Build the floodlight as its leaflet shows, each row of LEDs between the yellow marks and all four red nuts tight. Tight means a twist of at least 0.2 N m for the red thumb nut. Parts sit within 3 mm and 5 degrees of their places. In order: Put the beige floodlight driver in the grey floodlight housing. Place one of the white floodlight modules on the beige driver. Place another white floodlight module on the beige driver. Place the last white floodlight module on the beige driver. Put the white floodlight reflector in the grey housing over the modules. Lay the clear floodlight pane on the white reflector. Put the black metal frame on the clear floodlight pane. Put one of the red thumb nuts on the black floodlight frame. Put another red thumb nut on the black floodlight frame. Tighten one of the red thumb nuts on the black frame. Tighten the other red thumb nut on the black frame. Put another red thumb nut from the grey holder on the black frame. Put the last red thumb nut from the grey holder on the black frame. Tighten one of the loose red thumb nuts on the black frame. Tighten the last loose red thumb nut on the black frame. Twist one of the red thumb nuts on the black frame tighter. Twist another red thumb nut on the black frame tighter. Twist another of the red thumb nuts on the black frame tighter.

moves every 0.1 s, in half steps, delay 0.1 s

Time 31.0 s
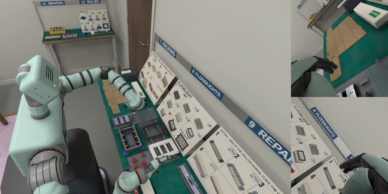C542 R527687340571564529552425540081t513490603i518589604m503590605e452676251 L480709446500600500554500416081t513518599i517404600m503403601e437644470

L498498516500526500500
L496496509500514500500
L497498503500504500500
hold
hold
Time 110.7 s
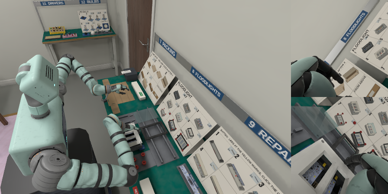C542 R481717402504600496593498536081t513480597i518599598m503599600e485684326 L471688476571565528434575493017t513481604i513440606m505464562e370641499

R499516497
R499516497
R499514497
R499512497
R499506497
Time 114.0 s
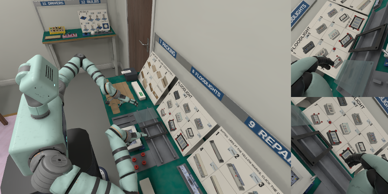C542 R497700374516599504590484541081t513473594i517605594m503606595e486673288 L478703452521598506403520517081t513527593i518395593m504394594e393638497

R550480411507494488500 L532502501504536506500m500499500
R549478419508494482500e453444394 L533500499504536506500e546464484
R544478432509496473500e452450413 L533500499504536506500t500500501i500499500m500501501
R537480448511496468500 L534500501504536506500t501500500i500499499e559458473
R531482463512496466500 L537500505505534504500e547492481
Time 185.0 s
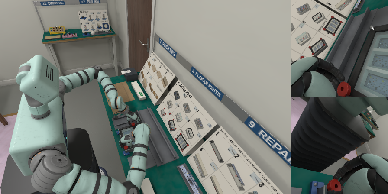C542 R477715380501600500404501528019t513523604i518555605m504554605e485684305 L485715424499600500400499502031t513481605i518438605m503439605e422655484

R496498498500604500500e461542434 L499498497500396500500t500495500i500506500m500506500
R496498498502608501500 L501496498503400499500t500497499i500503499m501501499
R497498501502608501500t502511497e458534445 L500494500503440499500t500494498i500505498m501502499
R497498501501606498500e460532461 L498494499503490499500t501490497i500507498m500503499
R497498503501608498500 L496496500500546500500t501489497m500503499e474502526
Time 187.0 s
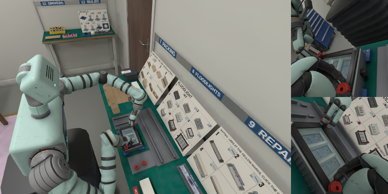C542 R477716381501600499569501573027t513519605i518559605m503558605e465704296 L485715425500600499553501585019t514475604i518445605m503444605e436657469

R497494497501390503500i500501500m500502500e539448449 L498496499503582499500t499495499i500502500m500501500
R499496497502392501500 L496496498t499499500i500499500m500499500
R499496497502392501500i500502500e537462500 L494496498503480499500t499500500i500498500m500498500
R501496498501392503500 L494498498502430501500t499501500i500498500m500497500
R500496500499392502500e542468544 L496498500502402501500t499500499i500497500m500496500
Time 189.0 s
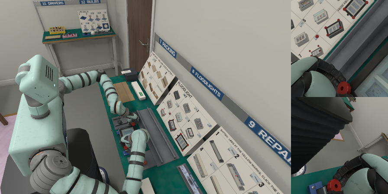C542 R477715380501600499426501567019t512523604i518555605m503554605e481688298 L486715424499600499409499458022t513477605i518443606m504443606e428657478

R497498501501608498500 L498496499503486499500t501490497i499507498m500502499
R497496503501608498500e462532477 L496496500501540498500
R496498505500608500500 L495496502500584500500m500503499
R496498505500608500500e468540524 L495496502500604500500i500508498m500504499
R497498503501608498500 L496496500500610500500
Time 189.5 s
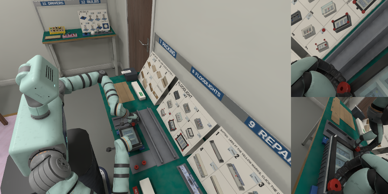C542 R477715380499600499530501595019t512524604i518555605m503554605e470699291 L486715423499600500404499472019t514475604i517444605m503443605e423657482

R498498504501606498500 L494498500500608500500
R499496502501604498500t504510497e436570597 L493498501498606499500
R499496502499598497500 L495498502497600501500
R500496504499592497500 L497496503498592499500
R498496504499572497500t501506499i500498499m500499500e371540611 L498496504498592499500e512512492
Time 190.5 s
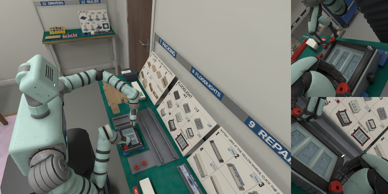C542 R477716381500600500593500537022t512521604i518556605m503556605e455713308 L485715425500600500513500599018t513475604i518445605m503443605e429657477

R496496494499390502500t499496500m500504500e590422394 L499496497502608501500
R498494495501390503500 L499496497502608501500t498491498i500504499
R497494497501392503500e538448446 L499496497502586501500t498495499i500502500m500501500
R499496497502392501500t500499500i500501500m500501500 Lt499499500i500499500m500499500
R499496497504412502500 L496496498503506499500t499500500i500499500m500498500
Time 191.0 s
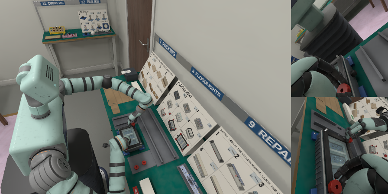C542 R477716380501600498515502599030t512517604i518559605m503560605e472696289 L485715425499600499585501552019t515476604i518446605m503444605e442657461

R500494500503458503500t501500500i500501500m501501500 Lt499501500i500498500m500498500
R500494500501488503500 Lt499501499i500497500m500497500
R498498499500498500500 Lt499502499i500497500m500497500
R498498499 Lt499503499i500496500m500497500
Lt499503500
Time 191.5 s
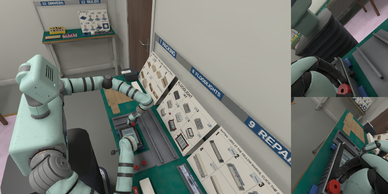C542 R477715380500600500485500599031t513517604i518561605m504561605e474693289 L485715425500600500586500552025t515479604i518443605m503441605e442657461

R498498499498480499500e505500509 L498498499500478500500
R498498499498436499500 L496498498500436500500i500499500
R498498499500404500500e537474541 L496498500500404500500i500499500e451504564
R500496500500394500500 L497498503498394499500t499501500i500499500
R499496502499392502500t500505500i500496500m500495500 L496498500498392499500i500499500
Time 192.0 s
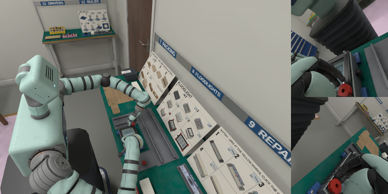C542 R477716379501600500437501578031t513517604i518561605m504561605e481688296 L485715424499600501547499588030t514482604i518440605m503439605e432657474

R500496500499392502500e539460579 L496496498499392497500i500499500
R498496499500392500500t500505500m500495500 L496496498499392497500m500499500
R498494499501392498500t500504500i500497500m500496500 L498496499499392497500e455460540
R500496500498414499500t500501500i500501500m499500500 L498498499498396499500
R500496500498460499500t500505499i500498500m500499500 L497496497498406499500
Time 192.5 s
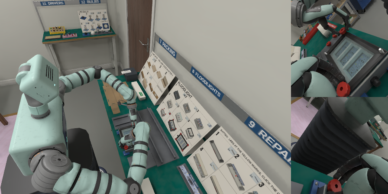C542 R477715380500600501401500488022t513522605i518556605m504555605e489677316 L485716424499600502448498585031t513482604i518439605m503439605e419649486

R499496497498498499500t500509498i500496499m500498499 L496496494498412499500e486512507
R497498497500544500500i499494499 L497496492499406497500
R496498498500586500500t500509498m500496499e479542441 L500496496501396498500t500498500i500502500m500502500
R497498497500602500500t501510498i499494499 L503494497502392496500t500496500i500504500m500505500
R496498498501606498500t501511497 L503494497502392496500
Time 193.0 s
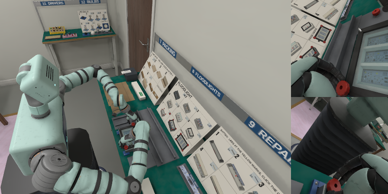C542 R477715380500600500402500522019t512523604i518555605m503554605e486683306 L485716424498600499400498509030t513482604i518440605m503439605e421655484

R496498500501608498500t502511497e458542428 L501496498503390499500t500496500i500504500m500505500
R496498500502608501500 L500496500503396499500t500497500i500504500m500504500
R497498501502608501500e459534444 L498496499503436497500t500497500i499500500m500499500
R497498501500608500500e461534460 L496498498504486500500t500499500i499501500m500501500
R495498502501608498500 L496498500502542501500t500496499i499504499m500502499
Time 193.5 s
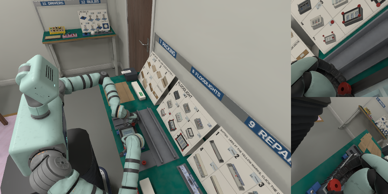C542 R477716380500600499469501595019t512524604i518555605m503554605e475692289 L486715423500600499424500435022t513477604i518443605m503443606e432658473

R497498503501608498500e467536497 L495498502500586500500t500492498i500507498m500505499
R496498505500608500500 L495498502500604500500
R496498505501608498500e468548550 L495498502500608500500t500492498i500508498m501505499e443478548
R498496504501606498500 L495498502500608500500
R499496502501604498500 L493498501498606499500
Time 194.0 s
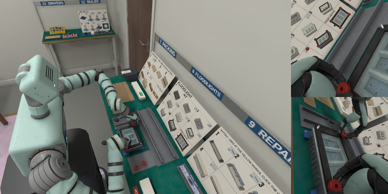C542 R477715380499600500566501575019t512523604i517555605m503554605e466704298 L485716423499600501401499514019t514475604i518445605m503444606e418655486

R499496502499598497500t503510497 L495498502497600501500m500505498
R500496504499594497500 L497496503498592499500
R498496504499572497500t502506499i500497499m500499499e363546614 L498496504498592499500
R497496501497532497500t500502500i500501500m500501500 L498498504499600502500
R497498501496484498500t501500500i500502500m500501500e509498489 L497496501497606501500
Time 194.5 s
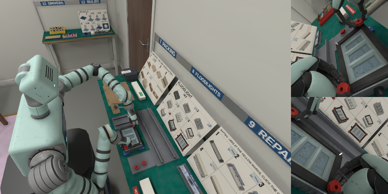C542 R477715380499600501600501506020t512523604i517555605m503555605e438719324 L485715424499600502452498588018t514475604i518445605m503443605e420652485

R497498501499434497500t500499500i500502500m500501500 L500496500497608501500
R498498499501404498500t501498500i500503500m500502500 L498498499498610499500
R498498495499394502500t500497500i500503500m500503500e630422375 L499496497500608500500
R496496494499392502500t500496500i500504500m500504500 L499496497502608501500
R497494497501390503500 L498496499502608501500t499492498i500504499
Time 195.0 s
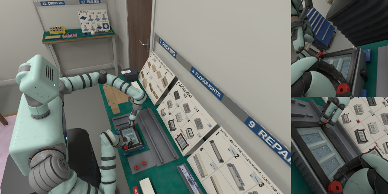C542 R477716381500600498570501571026t512519605i517558605m503558605e465704296 L485715425500600500552500586018t514476604i518447605m503445605e436657469

R497494497501390503500t500498500m500503500e540446445 L498496499502586501500t499495499i500502500m500502500
R500494496502392501500 L499496497502540501500t500499500i500499500m500499500
R499494497504392502500e534462497 L496496498502488501500t499500500i500499500m500498500
R498496499501392503500 L494498498503442499500t499501500i500498500m500497500
R500496500499392502500e541470543 L496498498501416498500t499501500i500497500m500497500
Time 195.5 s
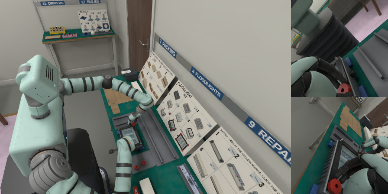C542 R477716380501600499474501596031t512517604i517561605m503561605e476691290 L485715424500600500579500562021t515478604i518446605m503444605e439657465

R500496500499392502500 L496498500498408499500t500501499i500497500m500497500e450502562
R497496501501392503500t501506500i500496500m500495500 L496498500498406499500t500502499i500496500m500497500
R500496500499392502500 L496496500500406500500
R500496500500390500500i500496500m500495500 L496496498498406499500m500498500
R500496500500390500500t500504500i500496500m500496500e527456585 L498496499498406499500t499502501i500498500
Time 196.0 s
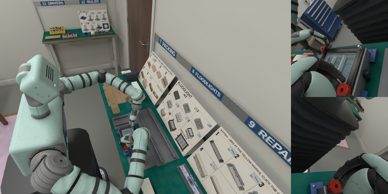C542 R477716380500600500404500527024t513522605i517558605m503557605e487681308 L485715424499600501502499600028t514481604i518441605m503440605e424656481

R500496500498414499500t500503499i500498499m500499499 L498496499499406497500
R500496500498460499500t500507498i500496499m500498499 L498498499499408497500m501500500
R499496497500508500500t500510497i500494498m501498499 L497496497498412499500t499496500i500504500m501504500
R497496497500554500500 L497496492500414500500t499495500m501505500
R497498497500586500500i500494499m500497500 L499496493501416498500t499495500i500501500m500505500
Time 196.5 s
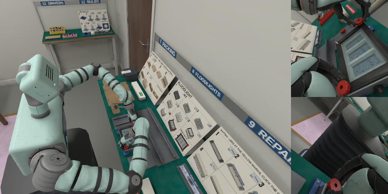C542 R478715380500600500401500490019t513524604i518556605m503555605e488679312 L485716424499600501425499566028t513481605i518441605m504440605e418648487

R496498498500600500500m500497499e471546429 L500496496499412497500t500499500m500501500
R496496500500606500500t502509498 L501494498499416497500t500497499i499502499m500501499
R496496500500608500500e460540429 L500494500502452496500t501493498i499505499m500502499
R496498500501608498500 L498496499501498498500t501490498i499508499m500504499
R496498500501608498500e460532446 L496500500502546501500i500506499
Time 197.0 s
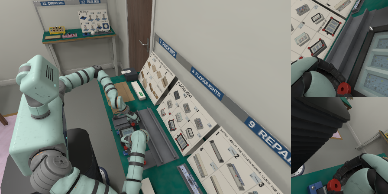C542 R477715380500600499436501577019t512523604i518555605m503555605e479689293 L485715424500600500400500510021t513476604i517444605m504442605e419653486

R497498503502608501500 L493500501502580501500m500504499
R497498503502604501500e465532481 L495500502499588502500t500492498i500506499
R497496503501600498500t503511497 L497498503499586502500t500493498m500505498
R497498503501600498500e470540524 L498498504500586500500
R497498503500602500500 L499498502498588499500i500507498
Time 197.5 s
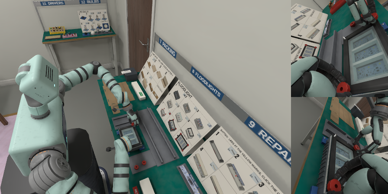C542 R477716380500600499530501595019t512523604i518555605m504554605e470698290 L485715424499600501433498574019t514474604i518444605m503443605e419646486

R498496504500604500500e464554571 L497498501498590499500
R500496504501604498500 L497498501497592501500
R498496504500572496500 L498496499497562501500
R499496502499528497500t505511498 L497496497498524499500t497493498m501503500
hold
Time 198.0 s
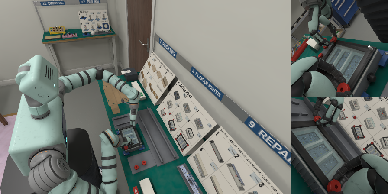C542 R477715380499600500590501544019t511523604i518554605m503555605e459710307 L485715424500600500496500600017t515474604i518446605m503444604e425654481

R497496501499502497500
Rt507511497 L498498499
Lt495492497i500503499
R500496500500502500500 L498498499500504500500
R501498503500538500500 L498498499500534500500
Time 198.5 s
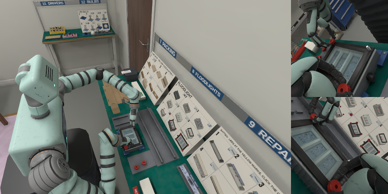C542 R477715380500600500590500543019t512523604i518555605m503555605e459711307 L485715424500600500497500600017t514475604i518446604m503444605e425654481

R500498504500578500500t505510498i499496499m500498500e363556616 L500498500502570501500
R499496502498562499500t502505499i500499499m500499500 L500498500500588500500
R496498498498520499500t498500500i500502500m500501500e455510535 L500496500500594500500t496493498
R499500497499466497500t497497500i500502500m500500499e538494462 L503496497502596501500m500505498
R500498496501420498500t498496500i500503500m500501499 L505496493502592501500t495496499m500505498
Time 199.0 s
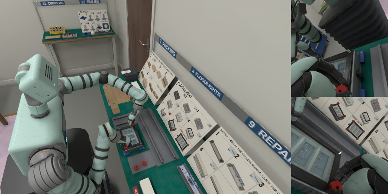C542 R477716381499600500599501510020t514524604i518555605m503557605e442718320 L484716426500600499563500578014t515472603i518449604m504443606e438656467

R499498493500398500500t498496500i500503501m500502500 L504496491502562501500t498499499i500499500m500502499
R497496492499392502500t500501500i500500501m500499500 L501494492503526499500t498501500m500499500
R497494497501392503500t500504499i499500500m500500501e572428405 Lt497502500i500498500m500497500
R496494498501392503500t501508499i500497499m500498500 L497494497t496503500i500498500
R499496497501392503500t501512497i500495498m500498499e536450455 L497476497500500500500t496504500i500497500m500496500
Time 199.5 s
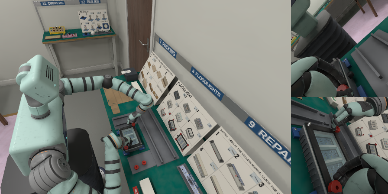C542 R477716381501600498547501588024t513521604i517557605m503557605e469699291 L485715425500600500587500550016t519473603i518447604m503442605e442655461

R502496496503396503500i500495499m500497499 L500454496t496506500i500495500m500495500
R503494499504432502500t499511497i500496499 L499462497t496508501i500493501m500495500
R502494501502480501500t497508498 L497486501t498508501i500493501
R501496503500536500500t495507498i500497499m500498499e488514502 Li500494501
R501496503500582500500t494507498m500497499e475532507
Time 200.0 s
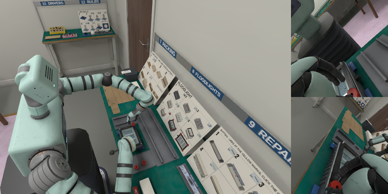C542 R477716380500600500494500600017t518525604i518553604m503556605e472695288 L485709424500600500587500550032t513482604i518439605m503436605e442651462

R501496503500602500500
R503496503500606500500t497508498e471544549 Lt499501500
R503496503500608500500t500509498
R504496502499610497500t502510498i499498500e434568600
R504496502499608497500t503511498i499497500
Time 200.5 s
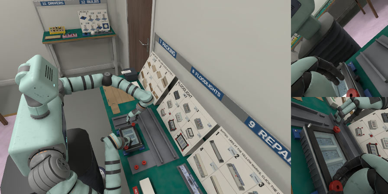C542 R477716380498600500579501561018t511524604i518553604m503556605e461709304 L485709425500600500587500550036t513484604i518437605m503436605e442651462

R504496502499604497500t504510498i499498500e343572642
R499496502497572497500t502505499i500499499m500499500
R496496500497530497500t501501499i501501499m500502500
Rt501499499i500501499m500502500
Rt500498500i500501500m500502500
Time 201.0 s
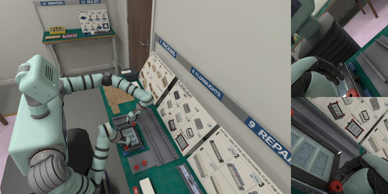C542 R477715381499600500600501503020t511523604i518554604m503557605e437719325 L485709425500600500587500550036t513485604i518437605m503436605e442651462

Rt500498500i500502500m500503500
Rt500495500i500505500m500505500
Rt501493500i500509501m500505500
Rt501495500i500507501
hold
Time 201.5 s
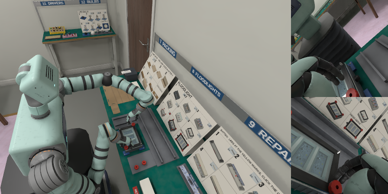C542 R477715381500600500600500503032t511517604i518561605m503562605e437719325 L485709425500600500587500550036t513485604i518437605m503436605e442651462

Rt501499500
hold
R498496499e493500506
R498476499e477498529
R498460499i499501500e467494549
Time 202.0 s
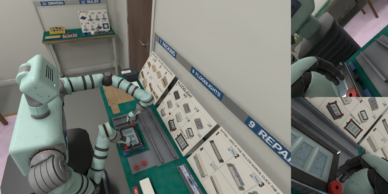C542 R478713381500600500600500503036t512515604i518563605m503563605e435719328 L485709425500600500587500550036t513485604i518437605m503436605e442651462

R498470499
R498488499
hold
hold
hold
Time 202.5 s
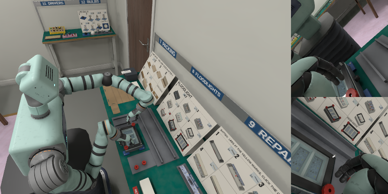C542 R478710381500600500600500503036t512515604i517564605m503563605e431718332 L485709425500600500587500550036t513485604i518437605m503436605e442651462

hold
R497496497
hold
hold
R504492495500490500500 L497486503498492499500
R510488491500480500500 L492476508499482497500
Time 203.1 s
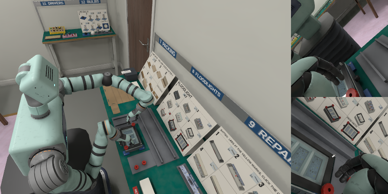C542 R478710380500600500600500504036t512515604i517564605m503563605e432718332 L485709425500600500586500550036t513485604i518437605m503436605e442651463

R514490488500472500500 L488480512499472497500
R516496487500466500500m500501500 L487488516497466497500
R519498486500464500500e564494440 L488490519495464496500e465496542
R519496486500464500500e568488435 L488492519495464496500
R517496485500466500500e565482434 L487492516496464494500
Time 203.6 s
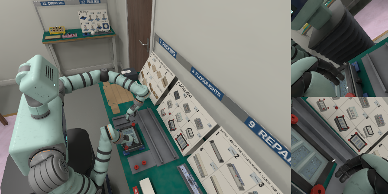C542 R482709377500600499594500534036t512515604i517564605m503564605e446717319 L483705429504600498568499574036t512485604i518437605m503436605e433649475

R517498485500466500500t500499500e558478433 L487490516496464494500
R517496485502464501500 L487490516497466497500
R517496485502464501500 L487492516497466497500
R518496484502464501500 L487492516495464496500
R517496485500464500500i500501500 L486492518495464496500
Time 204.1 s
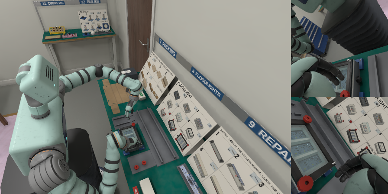C542 R488709374500600499577500564037t512514604i517564605m503564605e458711302 L480703434510600498538498592036t512485604i518437605m503436605e420649485

R519498486500466500500 L486490518495464496500
R519498486500466500500 L487490516495464496500
R517496485500464500500 L487492516498464495500
R519496486502464501500t500499500m500501500 L487492516498464495500
R519498486502466501500e508490486 L487490516495466496500e458486517
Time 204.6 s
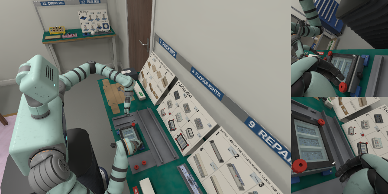C542 R493708370500600499551500586038t512514604i517565605m503564605e462706293 L477701439515599499504501600036t512485604i518437605m503436605e407647493

R517498485500466500500e508492490 L487490516495466496500
R517498485500464500500e512488492 L489492517496464494500
R517496485500464500500e513486495 L487492516498464495500
R517496485500466500500 L487492516497464497500
R517498485500466500500i500501500 L487492516495466496500
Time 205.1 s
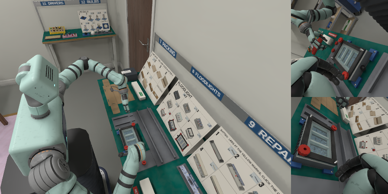C542 R498708366500600500518500598039t512514604i517565605m503565605e465703290 L474700444519598502469504595036t512485604i518437605m503436605e395642497

R519498486500464500500 L487490516496466494500
R519498486500464500500 L487490516498464495500
R517506485500468500500 L488492514497464497500
R514516488500472500500e506500511 L489492515495464496500
R508538492498482499500e489516515 L489490517496464494500
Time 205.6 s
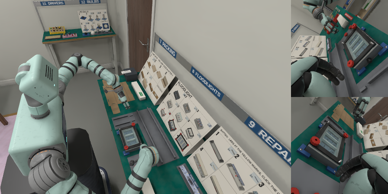C542 R504710362500600500485500599039t512514604i517565605m503565605e469699290 L471698449522597505439510579036t512485604i518437605m503436605e385637498

R502552496e477526514 L487490516498466495500
R499534497501498498500 L489490517497466492500
R498508499 L492490520495466487500
L494488524494470482500
L496488524494474478500
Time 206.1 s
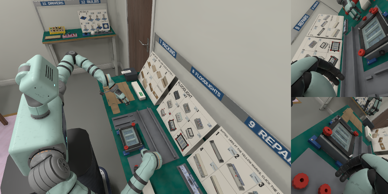C542 R504718362500600500479500598039t512514604i517565605m503565605e465703292 L469696455529595509418519554036t512485604i518437605m503436605e376635498

L498488525493474475500
L497488527494474474500
L497488527494474474500
L500488526494474474500
L500488526494474474500
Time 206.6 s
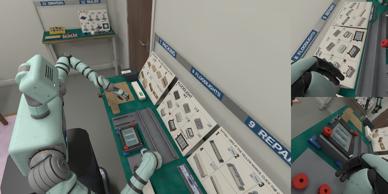C542 R504718362500600500479500598039t512514604i517565605m503565605e465703292 L469693463547587512415542531036t512485604i518437605m503436605e366642498

L498488525494474474500
L500488526494474472500
L500490526494474472500
L499490528494474474500
L500490526494474474500e489558491
